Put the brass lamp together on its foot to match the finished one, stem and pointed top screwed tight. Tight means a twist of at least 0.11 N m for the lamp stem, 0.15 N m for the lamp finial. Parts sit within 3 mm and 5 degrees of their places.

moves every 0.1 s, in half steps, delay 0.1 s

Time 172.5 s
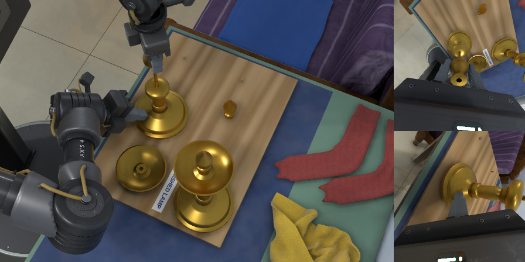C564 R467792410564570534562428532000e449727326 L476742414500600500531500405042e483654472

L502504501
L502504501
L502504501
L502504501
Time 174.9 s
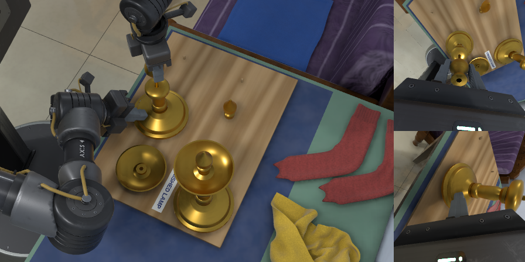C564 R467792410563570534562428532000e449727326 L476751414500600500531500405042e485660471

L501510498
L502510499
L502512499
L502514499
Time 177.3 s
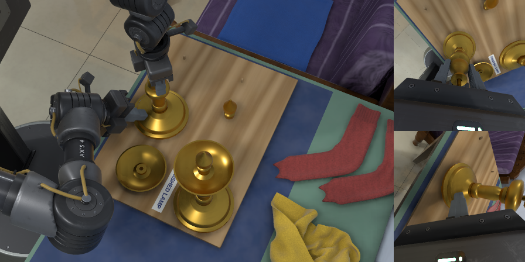C564 R467792410564570534562428532000e449727326 L476764414500600500531500405042e489670468

L500504500
L500504500
L500504500
hold
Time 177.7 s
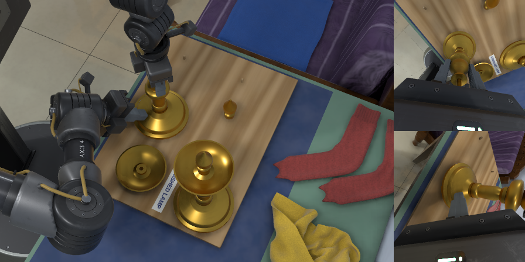C564 R467792410564569534562428532000e449727326 L476765414500600500531500405042e489670468

R500510500
hold
hold
L502498501
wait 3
L501502498500500500518
hold
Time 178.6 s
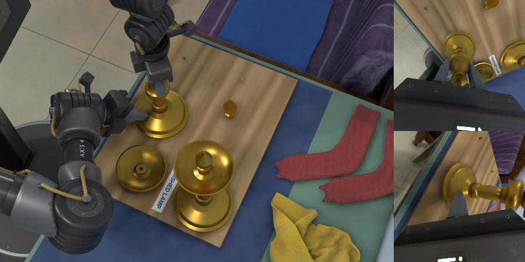C564 R467792410564570534562428532000e449727326 L476765414500600500531500405042e489670468

L500502500
R500512500
hold
hold
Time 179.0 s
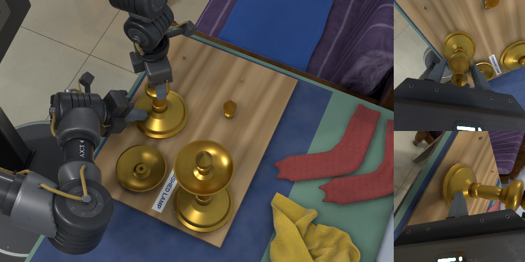C564 R467792410564569534562428532000e449727326 L476765414500600500531500405060e489671468

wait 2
R499506498 L502496501
R497500497 L504488501
R491488495 L506478500
R487474494499500502540 L508470500
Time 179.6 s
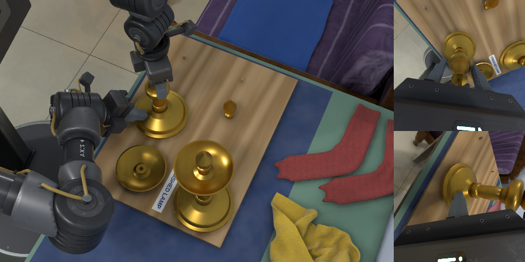C564 R466792409563570533562429532000e449726327 L477764414500600500531500405060e489669468

R483466493499500502540 L516474503
R484468491498500501540 L523482507
R487472486496500507535e522428533 L538488511
R490476478492500512500e520412525 L551490511
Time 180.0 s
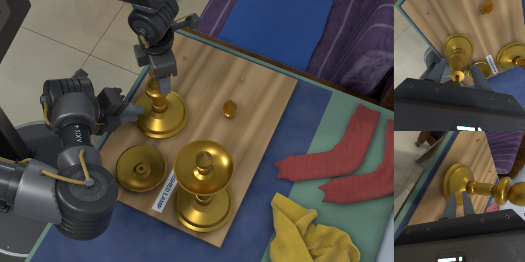C564 R463787408562571534563429533023e452719332 L479760414500600500531500405060e488667470

R492480469488500519500 L557492510
R493486460487500523500 L558496508
R496488457486500527500 L557502506
R498492458485500529500 L551508502
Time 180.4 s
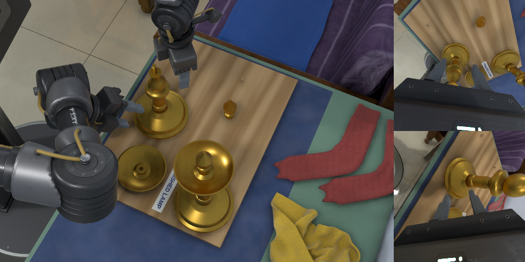C564 R462783403554579529570439537044e454705332 L490758416499600500531500405060e489667473

R503494459483500529500 L550514500
R503498461483500529500 L551520498
R504500466486500527500 L550526494
R505504468488500526500 L547532489
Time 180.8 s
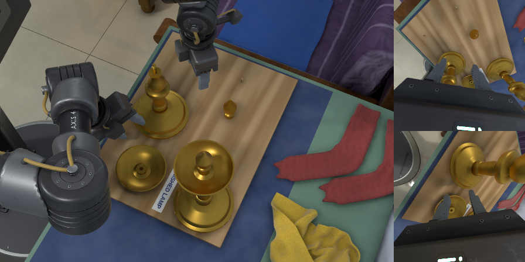C564 R462782394538590520580457543044e453698326 L500760417499600500531501405060e489669473

R508504467489500524500 L545538490
R508504467487498523500 L542542491
R508506465487498523500 L540542493
R508508465488500521500 L538540492e502524478
